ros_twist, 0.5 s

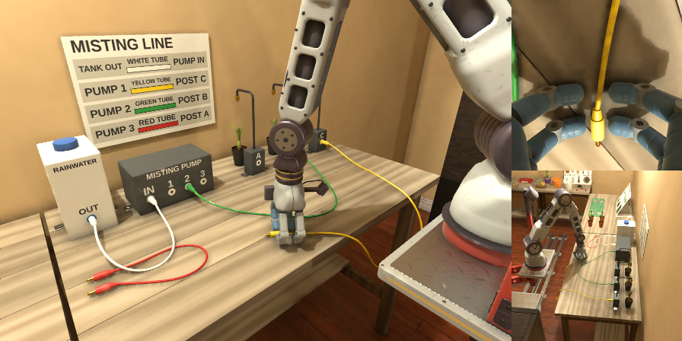R 625 212 0, 2 3 -100, -86 51 0, 21, tips 18 -19 130, 18 19 130, -18 18 130, -18 -18 130. Base. Camera 205 622 443, 72 -56 -42, -62 -78 -2

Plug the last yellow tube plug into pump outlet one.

twist: {linear: {x: 0.000, y: 0.000, z: 0.000}, angular: {x: 0.00, y: 0.00, z: 0.00}}
gripper: {position: 0.006}
thumb: {thumb_x: -0.001, thumb_y: 0.014, thumb_z: 0.000}
index: {index_x: 0.000, index_y: -0.018, index_z: 0.000}
middle: {middle_x: 0.000, middle_y: -0.017, middle_z: 0.000}
ring: {ring_x: 0.000, ring_y: 0.018, ring_z: 0.000}
cmd_vel: {linear: {x: 0.000, y: 0.000}, angular: {z: 0.000}}
